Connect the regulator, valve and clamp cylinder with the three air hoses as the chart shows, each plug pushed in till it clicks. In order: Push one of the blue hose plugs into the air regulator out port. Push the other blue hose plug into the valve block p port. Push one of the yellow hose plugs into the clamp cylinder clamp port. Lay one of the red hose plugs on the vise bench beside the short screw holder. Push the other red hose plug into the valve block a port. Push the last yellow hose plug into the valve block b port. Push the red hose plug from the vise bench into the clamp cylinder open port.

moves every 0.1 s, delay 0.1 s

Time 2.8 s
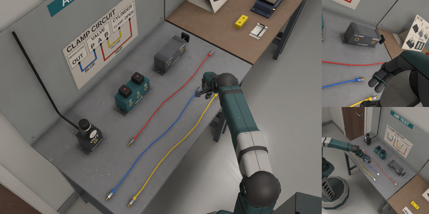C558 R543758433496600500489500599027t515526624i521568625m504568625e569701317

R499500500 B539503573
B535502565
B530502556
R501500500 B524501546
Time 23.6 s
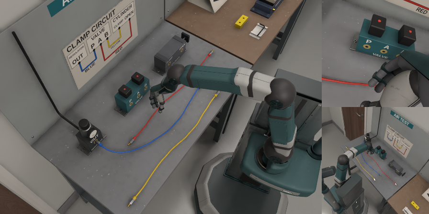C558 R502780434498591459449534579027t515526624i521568626m504568625e599704398

B441503449
R500500499 B449502455
B460502466
R499500498 B473501477
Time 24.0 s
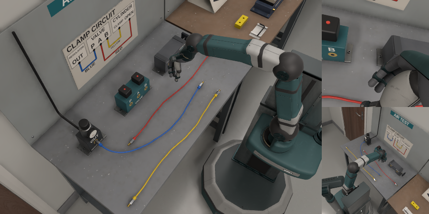C558 R522780477491591460462534586027t515526624i521568626m504568625e613704427

B487501489
R499500498
hold
hold
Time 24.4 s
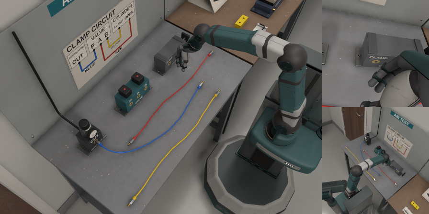C558 R526780484490591460465534587027t515526624i521568626m504568625e615704430

hold
hold
R508502499502498500500 B500500500
R516505498504495501500
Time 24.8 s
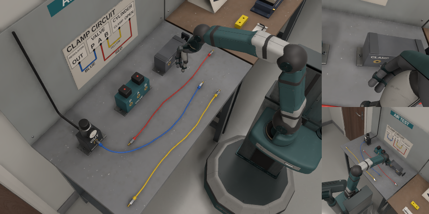C558 R526780484490591460465534587027t515526624i521568626m504568625e616703430

R521507497507490501500
R520509497508487500500
R518511498509486500500
R517511498510485500500
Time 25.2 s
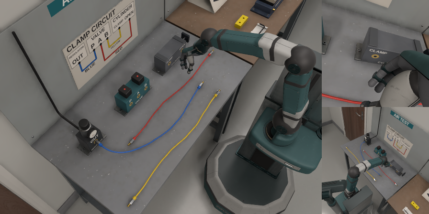C558 R535783483495595468452525584027t515526624i521568626m504568625e623701426

R516510498510485500500
R515510498510486500500
R515511497510486499500
R516511497511486499500
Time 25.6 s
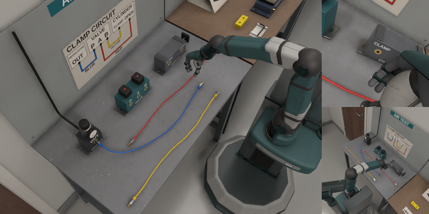C558 R540787483499598480437515576027t515526624i521568626m504568625e627701423

R516510497511486499500
R516510497511487499500
R515508497510489499500
R514506498508492499500
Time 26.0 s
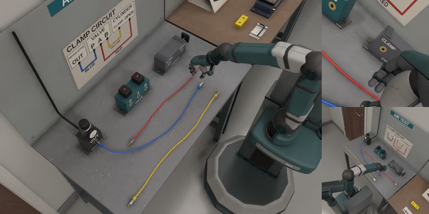C558 R548792482503600499422503562027t515526624i521568626m504568625e634700418

R511503499505494499500
R509502499504496499500
hold
R502500500
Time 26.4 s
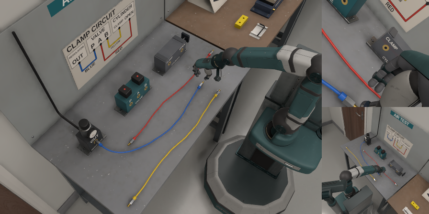C558 R552794482504600507417500556027t515526624i521568626m504568625e636700415

hold
hold
R498506497
R496514494500499500500
R495523492500498500500
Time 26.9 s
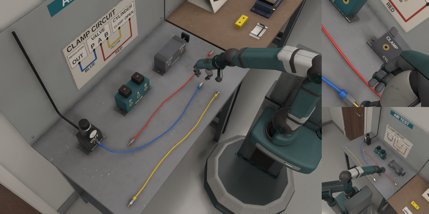C558 R552795481504600507417500555027t515526624i521568626m504568625e635700416

R495527491500498500500
R496524494
R498519497500499500500
R499513499
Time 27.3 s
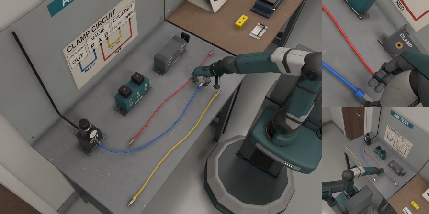C558 R550804479504600506415500553027t515526624i521568626m504568625e632700419

R500508499
R500504499
hold
R501502500
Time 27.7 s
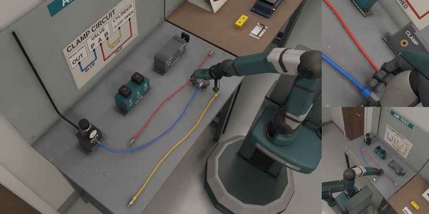C558 R550807478503600507415499553027t515526624i521568625m504568625e630700421

hold
Rt500504500i500495500m500495500
hold
Ri500494500m500495500
Rt500503500i500493499m500495500
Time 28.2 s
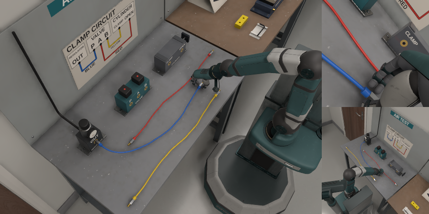C558 R550807478503600507415499553021t515529624i521567626m504563625e630700421

Rt500503500i500492499m500495500
R501503500499500499500i500492499m500495500
Rt500500501i500493499m500498500
Rt500498500i500493499m500500499
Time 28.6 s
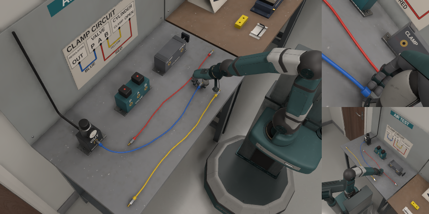C558 R550807479503600507415499553015t515531624i521562626m504560626e630700421

Ri500493499
Ri500494500m500501500
Ri500493499
R502503499i500492499
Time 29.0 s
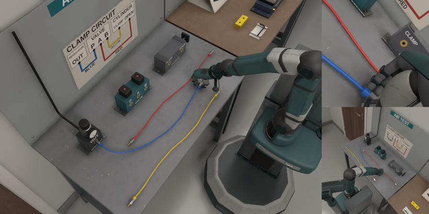C558 R550807479503600507415499553016t515529624i521559627m504560625e629700421

Rt500504500i500494498m500499500
Rt501513497i499490496m500496498
Rt502520494i498486494m500494497
Rt502521493i498484493m500494497
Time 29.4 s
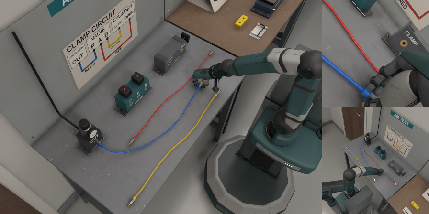C558 R550807478503600506415499553012t515531624i522557626m504559625e630700421

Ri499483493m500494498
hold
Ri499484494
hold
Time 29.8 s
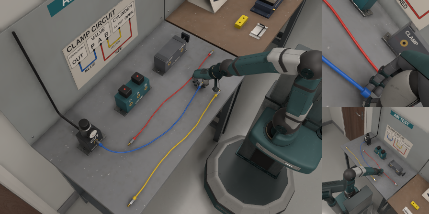C558 R550807478503600506415499553010t514532624i523556626m504559625e630700421

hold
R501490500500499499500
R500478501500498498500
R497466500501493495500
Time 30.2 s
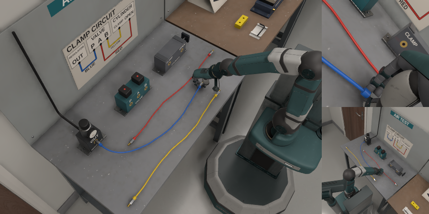C558 R550803478505600507415500552003t514536623i520551625m504557624e632700419

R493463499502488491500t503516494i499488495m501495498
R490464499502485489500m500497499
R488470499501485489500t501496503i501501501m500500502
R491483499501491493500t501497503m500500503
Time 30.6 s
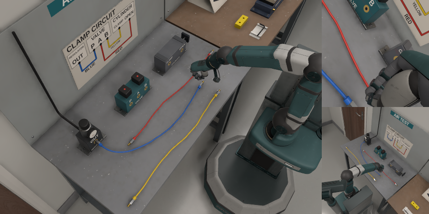C558 R547789478517598511407512535000t514541622i520550624m504552623e633700418

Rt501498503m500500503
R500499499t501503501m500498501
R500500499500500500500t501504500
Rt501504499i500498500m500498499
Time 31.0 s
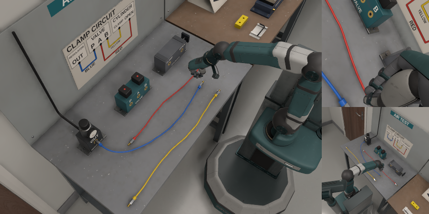C558 R546787478518598512406513533000t515539625i521551625m504552626e632700418

R500500500t501510496i499493498m500496498
R501492500500502501500t501506497i499496498m500500499
R501483500499504502500t500496500i500506500m500508501
R501476500498507504500t501486501i500514501m500513501
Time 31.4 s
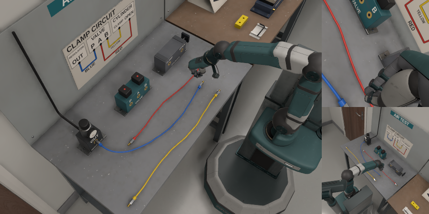C558 R546785478518598512407513534000t515542623i521551625m504550624e633700418

R500475501497511507500t501485501i500516501m500516501
R501476502497513508500i500512500
R502479501496514509500t500494500m500507500
R501482501496512508500
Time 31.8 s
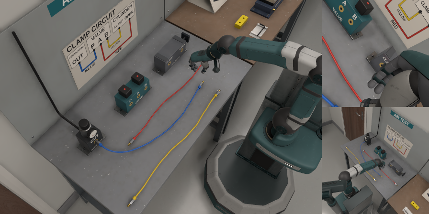C558 R546774478508600504413505550025t515527624i521567626m504567625e639700414

R501486501497510506500i500501500
R501490501498507505500
R501494501499505503500
R500497500499502502500
